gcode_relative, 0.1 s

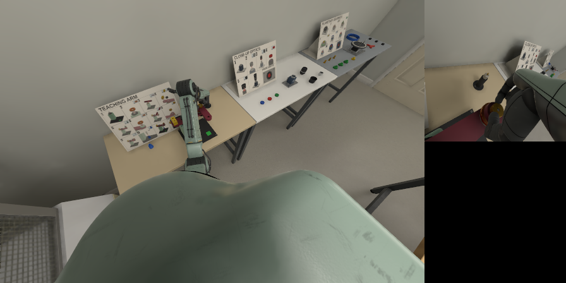R 637 -320 189, 1 0 -100, 49 -87 0, 10, tips 22 36 128, 23 78 130, 8 53 77, -13 50 69. Base. Head -34 60. Camera 86 -38 830, 41 -28 -87, -56 -83 0

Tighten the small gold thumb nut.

G91 G1 X0.0 Y0.0 Z0.0 A-0.1 B0.0 C-9.4 S0.0
M100 (ring) 0.0 0.9 -0.2
